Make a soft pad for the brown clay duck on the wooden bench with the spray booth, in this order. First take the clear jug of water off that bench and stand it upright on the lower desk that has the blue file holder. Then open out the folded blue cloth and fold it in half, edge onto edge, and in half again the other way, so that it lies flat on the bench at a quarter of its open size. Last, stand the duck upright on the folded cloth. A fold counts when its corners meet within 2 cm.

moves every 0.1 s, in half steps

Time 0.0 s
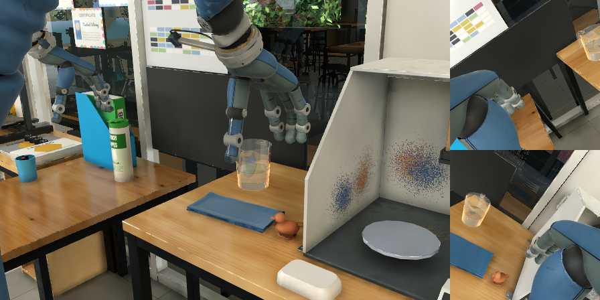C518 R515572481500600500566500575154t526483696i537667699m507668700r478668694e484444363 L382580600500600500434500425154t526517696i537333698m507332700r478331694e304444512

R500498496 L500496496
Ri499500500m500497500
Ri496500500m500469498r500484502
Ri493500499m501431477r500434490
Ri492500499m503417440r502408454
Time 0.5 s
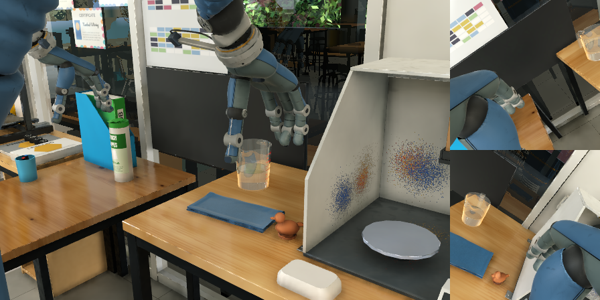C518 R515572481500600500566500575138t526483696i533666698m507627693r478638695e484444363 L382580600500600500434500425154t526517696i537333698m507332700r478331694e304444512

Ri494501499m503443434r504425417
Rm502478456r504468430
Ri499500500m501495484
Rm501499490r500501491
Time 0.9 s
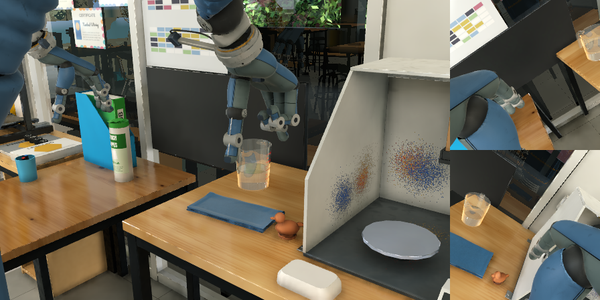C518 R515572481500600500566500575111t527482696i527668697m510571626r482564609e484444363 L382580600500600500434500425154t526517696i537333698m507332700r478331694e304444512

hold
Rr500500499
Le522504505
hold
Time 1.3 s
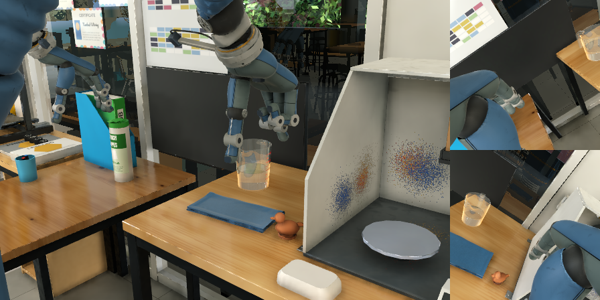C518 R515573481500600500566500575111t526482696i527667697m511570620r482565607e484444363 L382580600500600500434500425154t526517696i537333698m507332700r478331694e304444512

Le534500500
L499496497e536500501
Le538498500
hold
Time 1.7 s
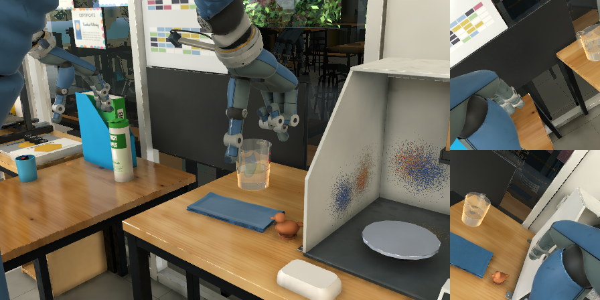C518 R515572481500600500566500575111t526482696i527667697m511570620r482564607e484444363 L382580600500600500434500425154t526517696i537333698m507332700r478331694e307443511

Le537500500
hold
Le542500498
Le542500498
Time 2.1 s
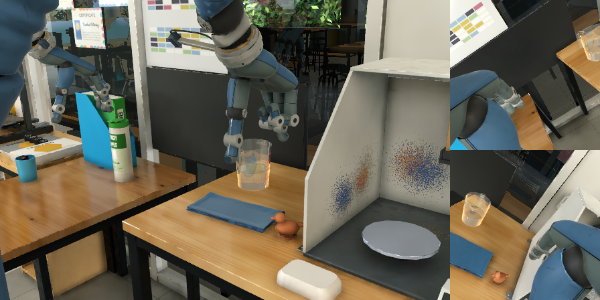C518 R515573481500600500566500575111t526482696i527667697m511570620r482564607e484444363 L382580600500600500434500425154t526517696i537333698m507332700r478331694e310442510

Le545500497
Le544500499
Le545500497
Le548500496
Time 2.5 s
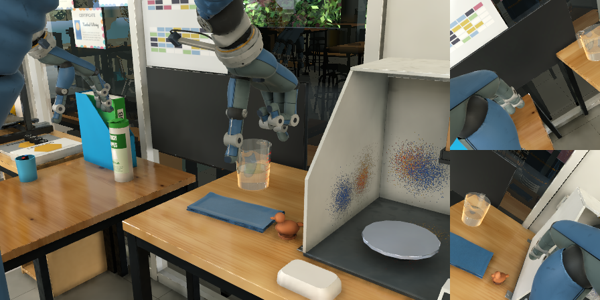C518 R515572481500600500566500575111t526482696i527667697m511570620r482564607e484444363 L382580600500600500434500425154t526517696i537333698m507332700r478331694e315441508

Le550502496
Le553502495
Le558502493
Le564504492
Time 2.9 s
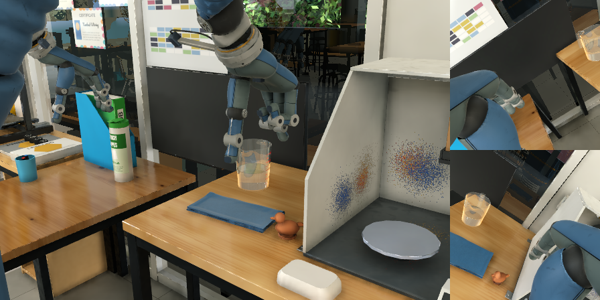C518 R515573481500600500566500575111t526482696i527667697m511570620r482564607e484444363 L382579600500600500434500425154t526517696i537333698m507332700r478331694e320440506

L509498496501498498500
L523500496501494498500
L549504493501488494500
L575508491500482488500
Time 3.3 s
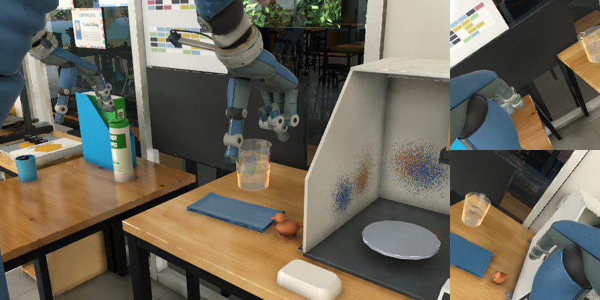C518 R515573481500600500566500575111t526482696i527667697m511570620r482564607e484444363 L384580600501600500435500424154t526517696i537333698m507332700r478331694e325440505

L602512487500476484500
L622516485501472482500
L634516484502470480500
L639516483500468479500e520546556
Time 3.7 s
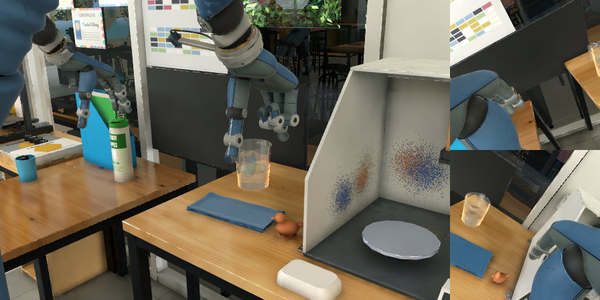C518 R515572481500600500566500575111t526482696i527667697m511570620r482564607e484444363 L403583599509600500447505415154t526517696i537333698m507332700r478331694e330443508

L639516483501468478500e512556570
L639516483499468477500e513562576
L639518483502468476500e526568573
L641516483500468475500e547570564
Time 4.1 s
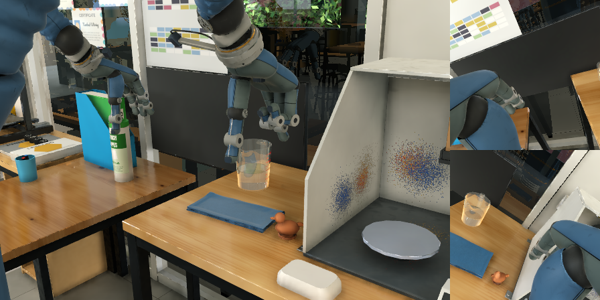C518 R515573481500600500566500575111t526482696i527667697m511570620r482564607e484444363 L422586597518598502462509408154t526517696i537333698m507332700r478331694e333449516

L643518484500470475500
L643516484500470475500
L644518483500470475500
L644518483500468475500
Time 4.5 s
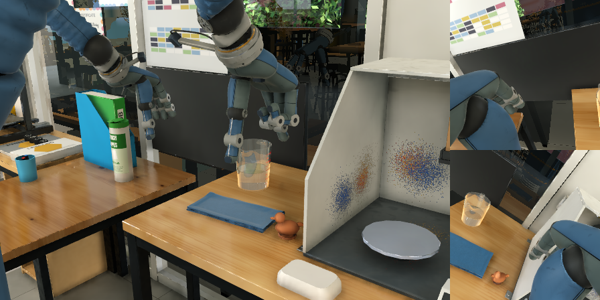C518 R515573481500600500566500575111t526482696i527667697m511570620r482564607e484444363 L444589596528596506479512403154t526517696i537333698m507332700r478331694e345458520

L644518483502468476500
L644518483502468476500
L643520480502468476500
L643520480502468476500
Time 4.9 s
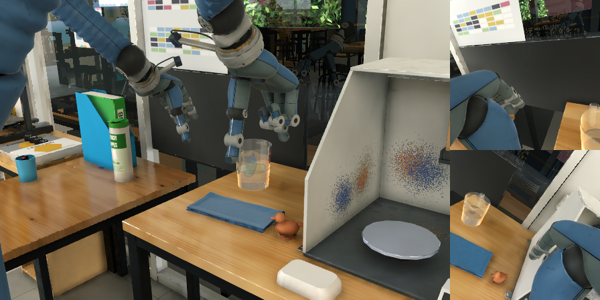C518 R515573481500600500566500575111t526482696i527667697m511570620r482564607e484444363 L469593594538592512501513401154t527517696i537333698m507332700r478331694e362467519

L642520482502468476500
L642520482502468476500
L637518483502470476500
L629518484503472477500
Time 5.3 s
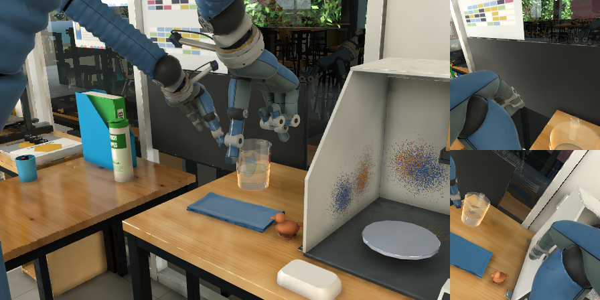C518 R516573480500600500566500575111t526482696i527667697m511570620r482564607e484444363 L492596592545588519519511403154t526517696i537333698m507332700r478331694e380481515

L605514487503478481500
L579510488502484483500
L549504493502490488500
hold
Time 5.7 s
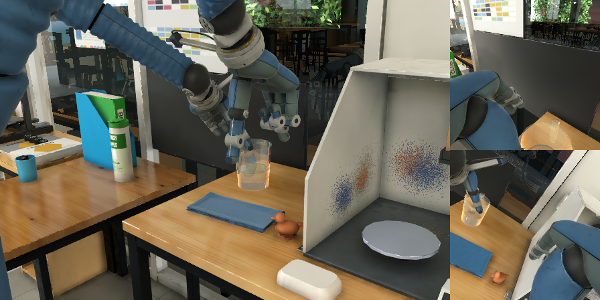C518 R516573480500600500566500575111t526482696i527667697m511570620r482564607e484444363 L506599590548584524530510405154t527517696i537333698m507332700r478331694e391493511

hold
R496496500 L500494500502500496500
hold
hold
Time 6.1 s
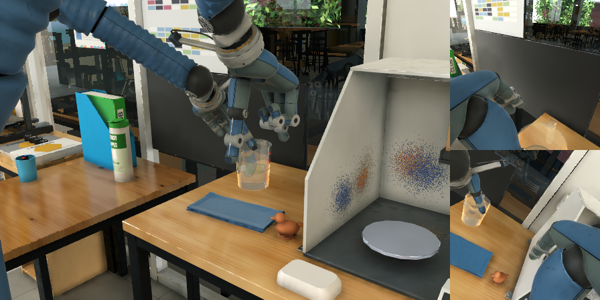C518 R515573480500600500566500575111t526482696i527667697m511570620r482564607e484444363 L508599590550583526532510406154t527517696i537333698m507332700r478331694e392494511

hold
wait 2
L494494499
L491492500
hold
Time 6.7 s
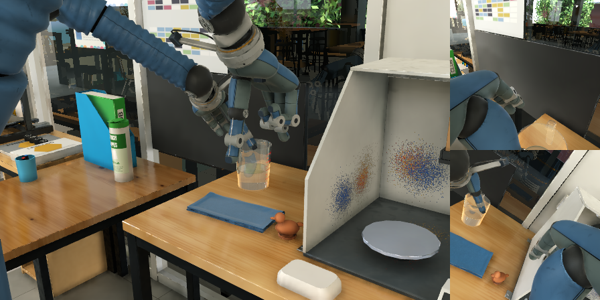C518 R516573481500600500566500575111t526482696i527667697m511570620r482564607e484444363 L508598590550582526532510406154t527517696i537333698m507332700r478331694e392494511

hold
hold
hold
L501506503r500504500
L506516506t500494502i500503501m500502500
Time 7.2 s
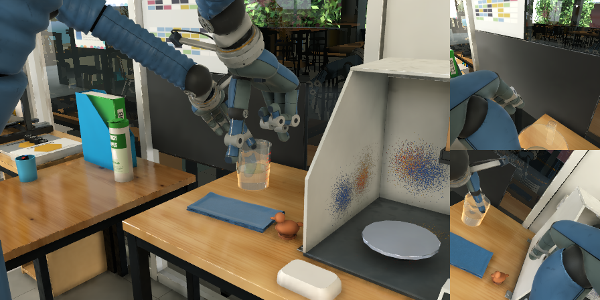C518 R515573481500600500566500575111t526482696i527667697m511570620r482564607e484444363 L508598590550583526532510406154t527517696i537333698m507332700r478333694e391493511

L516534513t500497501m500503500
L523548520t500494501i500503501
L528558524t500501500m500502500
L530562525t500496500i500505500m500504500r500504500
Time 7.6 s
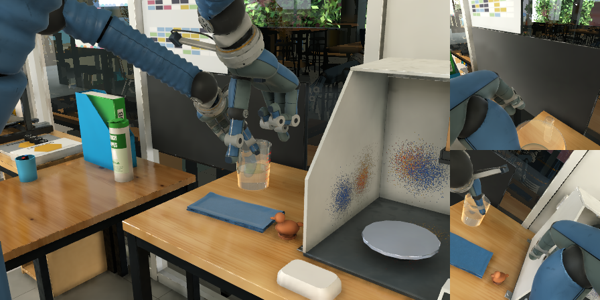C518 R516573480500600500566500575111t526482696i527667697m511570620r482564607e484444363 L511605593550583525532510406150t527512698i537336700m507335699r478335694e394502512

L529558522i500505500m500505500r500505500
L526554519i500504499m500505500r500505500
L525550516t500497501i500499500m500501500
L525546513t500499500i500501500m500502500
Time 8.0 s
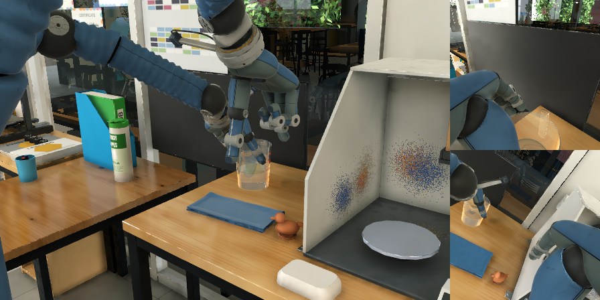C518 R516573481500600500566500575111t526482696i527667697m511570620r482564607e484444363 L516613596549583525532509406141t527509698i537342699m507341699r478341694e398516512

L519538511i500501500
L514528508t500501500
L506516506
Lt499500500
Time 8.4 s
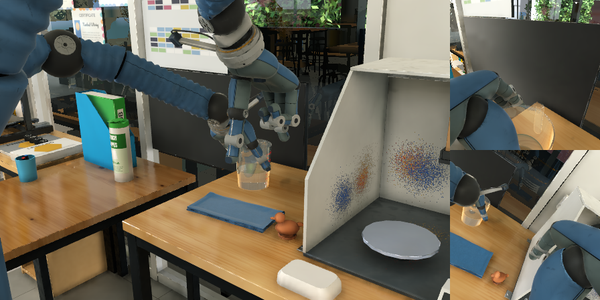C518 R516573480500600500566500575111t526482696i527667697m511570620r482564607e484444363 L520619598550583525532510406142t527509698i537343700m507342699r478341694e401525510

Lt499498500
hold
hold
L495498497
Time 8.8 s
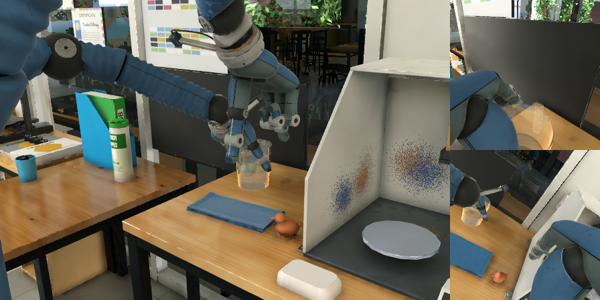C518 R515573480500600500566500575111t526482696i527667697m511570620r482564607e484444363 L520620598550583526532510406141t526509698i537343700m507342699r478341694e401526510

Lt500498500i500505500m500504500r500504500
Li500513500m500512500r500512500
Li500512500m500512500r500512500
Li500512500m500512500r500512500
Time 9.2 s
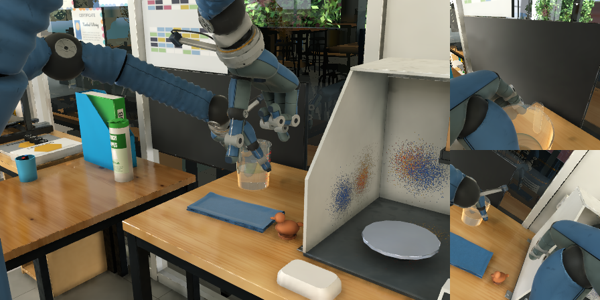C518 R516573481500600500566500575111t526482696i527667697m511570620r482564607e484444363 L520620598550583526532510406129t527508698i537354700m507352699r478352694e401526510

Li500512500m500512500r500512500
Lt500495501i500501500m500499500r500505500
Lt500486502i500501500m500498500r500501500
Lt500476503i500506501m500501500
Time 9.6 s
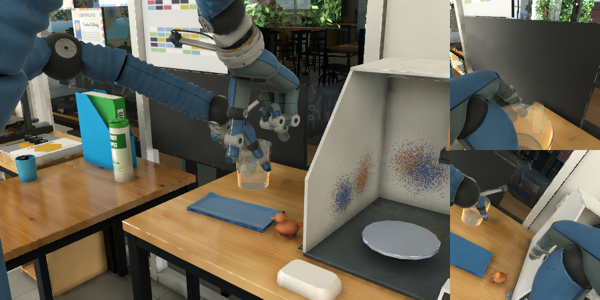C518 R515573481500600500566500575111t526482696i527667697m511570620r482564607e484444363 L520620598550583526532510406118t527503698i537361700m507357699r478361694e401526510

L494496499t501470502i500513501m500506500
Lt501477501i500513500
Lt501477499i499519499m500507499r500504500
Lm500507499
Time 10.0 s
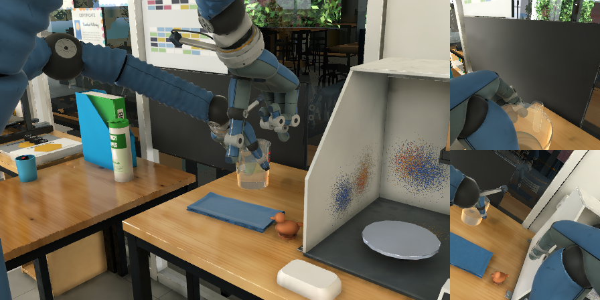C518 R515573481500600500566500575111t526482696i527667697m511570620r482564607e484444363 L520620598550583526532510406104t527492699i537363699m507362699r478362694e401527510

hold
L493488496t501477500i500514500
L493482496
L493468496
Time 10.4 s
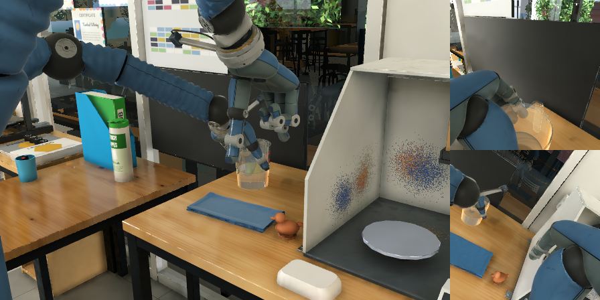C518 R516573481500600500566500575111t526482696i527667697m511570620r482564607e484444362 L520620598550583526532510406103t526493699i537365699m507363699r478365694e401526510

L491454495
L483438489
L474426481
L464424474
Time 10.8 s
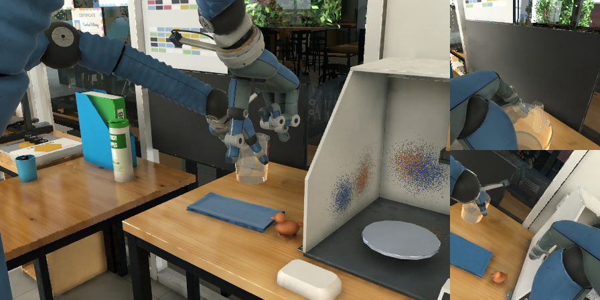C518 R516573481500600500566500575111t526482696i527667697m511570620r482564607e484444362 L519614598551582526532510406103t526493699i537365699m507363699r478365694e399518511

L461426472
L463436475
L470450479t503477500i499514500
L480466487
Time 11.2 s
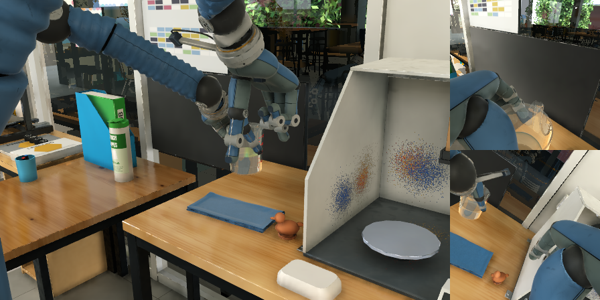C518 R515572480500600500566500575111t526482696i527667697m511570620r482564607e484444362 L514604594551582527532511406103t526493699i537365699m507363699r478365694e395504512

hold
hold
hold
hold
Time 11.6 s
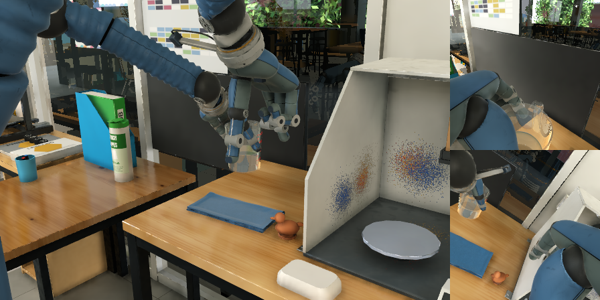C518 R516573481500600500566500575111t526482696i527667697m511570620r482564607e484444362 L513603593550582526532510406103t526493699i537365699m507363699r478365694e394502512

hold
hold
L495492497
L496492495
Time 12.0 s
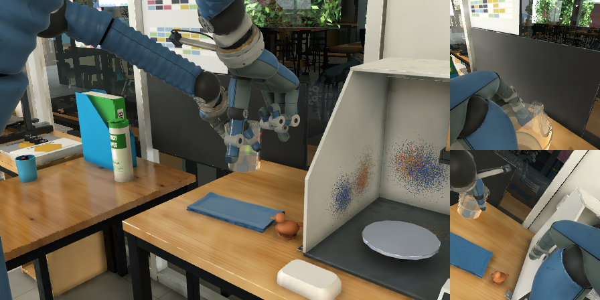C518 R515573481500600500566500575111t526482696i527667697m511570620r482564607e484444362 L513603593550582526532510406103t526493699i537365699m507363699r478365694e394502512

hold
hold
R497506505500498500500t500508502i500492503 L487490500
R498518512501498503500t500511502i500488503 L477488504
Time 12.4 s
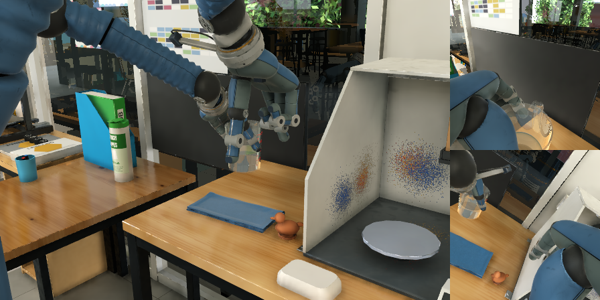C518 R516573481500600500566500575110t527483696i527667698m511570620r482564607e484444363 L513603593550582526532510406103t526493699i537365699m507363699r478365694e394502512

R500538525503494504500t500511501i500489502 L461484508
R503556536502492505500t500511500i500488500e545548556 L448480512t504477500e482480513
R507578549503490506500t500510499i500490499e557564570 L431474517
R509596559504488509500t500511500i500490500 L416472520
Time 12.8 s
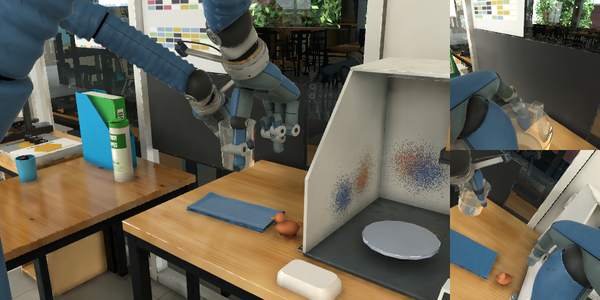C518 R516580486497600500563502578082t527501698i527647700m511570620r482564607e488448369 L507601595551582526532510406103t527493699i537365699m507363699r478365694e391496513

R510610569505486512500t500512500i500488500 L401470523499498502500
R512618575505484512500t500512500i500488500 L389472528
R514622578508484511500t500511500i500490500e574620590 L379476530496494503500
R514624578508484511500t500510500i500489500 L373480533496492503500
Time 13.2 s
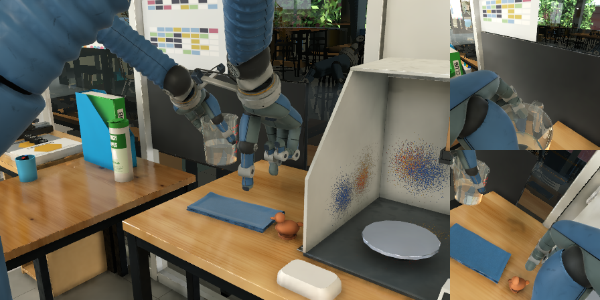C518 R518598497490600499556506583060t527515698i527633700m511570620r482564607e498462381 L492598599551582527532511406103t527493699i537365699m507363699r478365694e382485516

R514618574510484510500t500510500i500488500 L363484535496488503500
R515610569509486509500t500509500i500488500 L357488536498486504500
R513594560510488507500t500509500i500488500 L353492536498486504500
R510574549508492507500t500509500i500495500 L350494537498484504500
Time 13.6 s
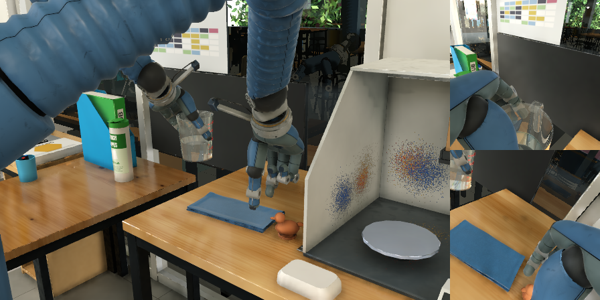C518 R519614507484599500549508587043t527526698i527619700m511570620r482564607e508481390 L474596604550582529537510408103t527493699i537365699m507363699r478365694e371476520

R509552534507494504500t500510500i500495500 L349494539498484504500
R506532522t500502499i500494499r500500499 L349494539499484502500
R503516511t500509499i501486498m500500496r500501496 L349498539499484502500t501477500
Rt500504500i500497500m499500500r500500499 L350502537499484502500
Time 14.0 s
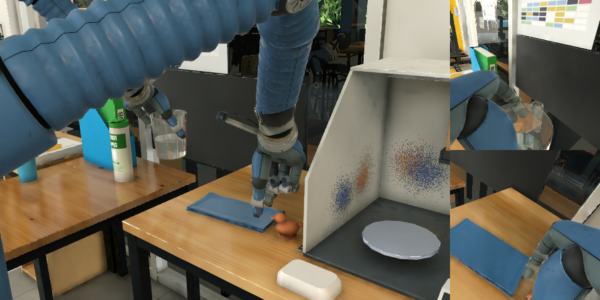C518 R521623513481598501545508589027t527536697i528608699m511570618r482565605e512490392 L449596611547582533545510411103t527493699i537365699m507363699r478365694e359470523

R497500501t501509499i501495499m500500497r500500498 L352512538498484504500
Rt500498501i499507501m500500502r500500503 L355520537498484504500
Rm500500502r500500502 L359534537498484504500
L363544535499482502500
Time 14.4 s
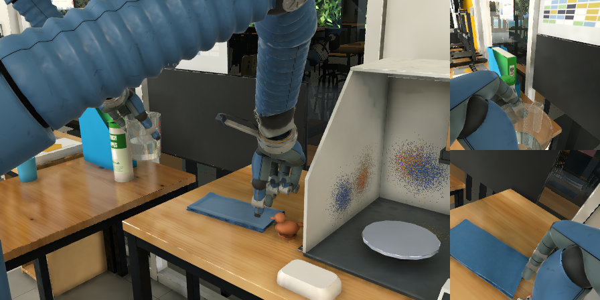C518 R521624513482598502545507589026t527539698i528611700m511570619r482565606e511490393 L427599617544582536551510415103t526493699i537365699m507363699r478365694e348468528

L365552534499482502500
R497498496502500501500 L366558532499484502500
L366560532499484502500
R497498496 L366562532499484502500
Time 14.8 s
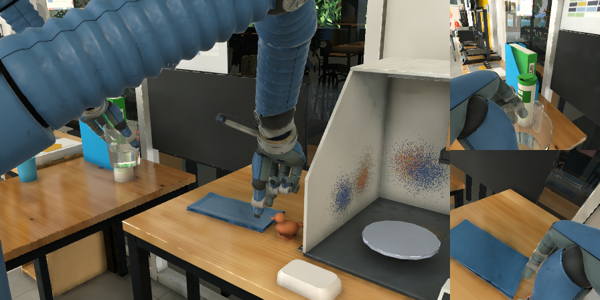C518 R521624513482598502545506589027t527538698i527612700m511570620r482565606e512490393 L406608623541582539558509419103t526493699i537365699m507363699r478365694e340472534

L367562530499482502500
L370562529501484503500
L375562530501484503500
L383566527501486503500
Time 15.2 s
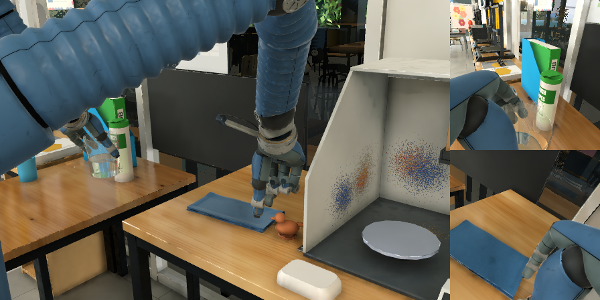C518 R521624513481598503545506589027t527538698i527612700m511570620r482565606e512490393 L386619628538582542564510424103t526493699i537365699m507363699r478365694e332478540

L394568524499488502500
L406570522
L418574517499494502500
L433576514
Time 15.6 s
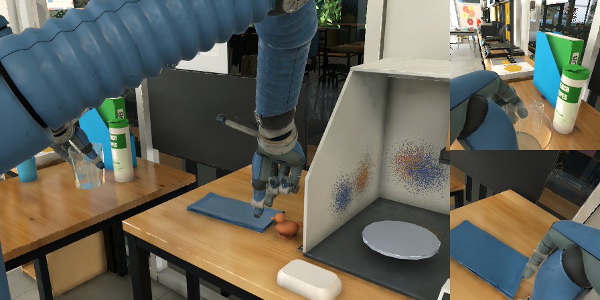C518 R521624513481598503545506589027t527538698i527612700m511570620r482565606e512490393 L371631633536583544568509427103t526493699i537365699m507363699r478365694e326486546

L445574509
L456568506
L466558504502498501500
L477548501t503477500
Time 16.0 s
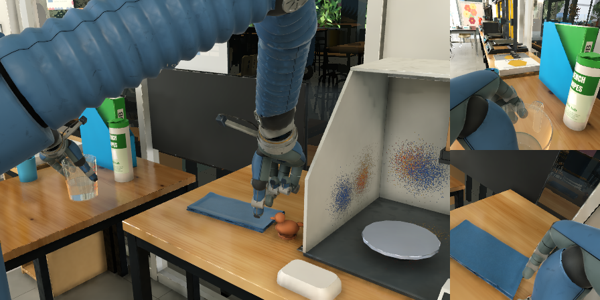C518 R521624513481598503545506589027t527538698i527612700m511570620r482565606e512490393 L364643635535583544568510428103t526493699i537365699m507363699r478365694e324496550

L485538499
L492526498
L495516497
L497508496
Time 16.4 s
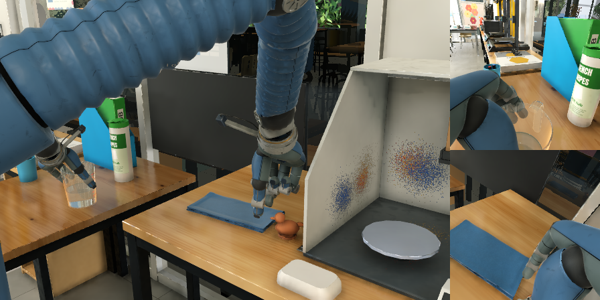C518 R521624513481598503545506589027t527538698i527612700m511570620r482565606e512490393 L362650635535583545569510428103t527493699i537365699m507363699r478365694e324502552

hold
hold
hold
L499498497t502488501i500507500m500502500
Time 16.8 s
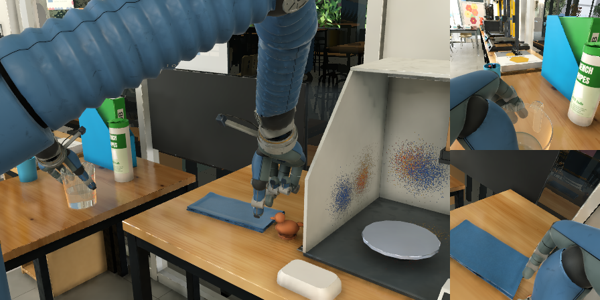C518 R521624513481598503545506589027t527538698i527612700m511570620r482565606e512490393 L362650635535583545569510428103t527493699i537365699m507363699r478365694e325502552

Lt499500500i500501500m500501500
Lt500501500i500499500m500498500r500498500
Lt500502500i500497500m500497500r500497500
Lt500503500i500496500m500496500r500495500
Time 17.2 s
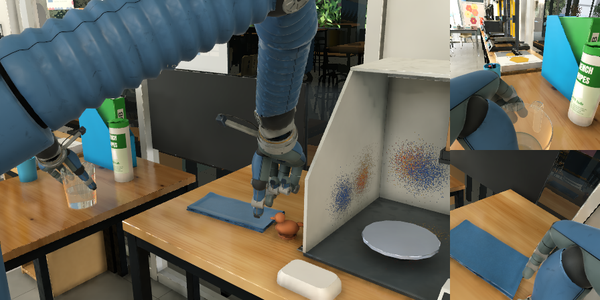C518 R521624513481598503545506589027t527538698i527612700m511570620r482565606e512490393 L362650635534583545569510428107t527496698i537363699m507362699r478364694e325503552

Lt500508500i500489500m500489500r500488500
Lt501513500i500477500m500482500r500480500
Lt501518498i500479501m500477500r500475500
Lt500513497m500483500
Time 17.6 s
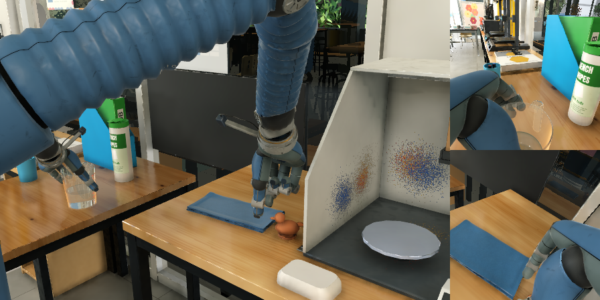C518 R521624513481598503545506589027t527538698i527612700m511570620r482565606e512490393 L362651635534583544569510428147t527512698i537339699m507341700r478340694e325503552

Lt500509497i500497500r500491500
Li500496499
Lt502503499r500499500
Lt500499500
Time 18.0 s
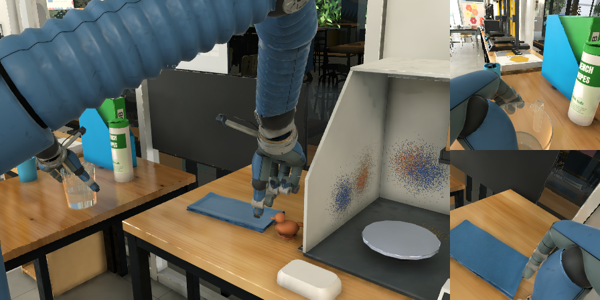C518 R521624513481598503545506589027t527538698i527612700m511570620r482565606e512490393 L362651635534583544569510428154t528521695i537333698m507332699r478331694e325503552

Lt499497501
hold
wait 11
L498492495
L495486493
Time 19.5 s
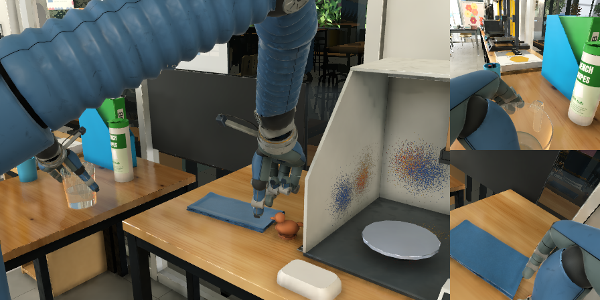C518 R521624513481598503545506589027t527538698i527612700m511570620r482565606e512490393 L362650635535583544569510428154t527518696i537332698m507332699r478331694e325503552

L492476486
L485462481
L480448473
L478436470
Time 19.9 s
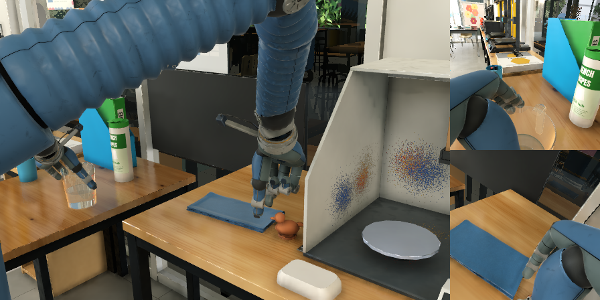C518 R521624513481598502545506589027t527538698i527612700m511570620r482565606e512490393 L360647633535583545569510428154t527518696i537332698m507332699r478331694e322499551

Re507522504 L475422466
L473410465
L475406466
L478416470
